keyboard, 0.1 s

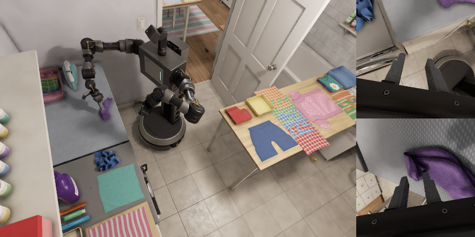R -476 1327 958, 33 83 -44, -52 55 66, 27. L -163 1167 802, -50 87 -1, 14 9 99, 38. Base. Camera 2238, 8 83 56, 100 -9 0

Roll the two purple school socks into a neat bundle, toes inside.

R> d3 r1 s4 i3 j2 z4
